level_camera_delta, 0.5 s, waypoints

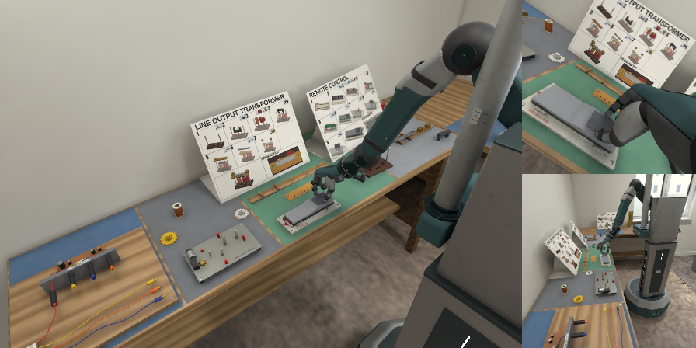R 154 728 806, -18 98 -12, -56 0 83, 16, tips 15 25 124, 15 69 125, 7 44 74. Base. Camera 785, -4 61 79, 100 6 0

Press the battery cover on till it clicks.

R500490500500500500499t500501500i500499500m500500500 B500500500
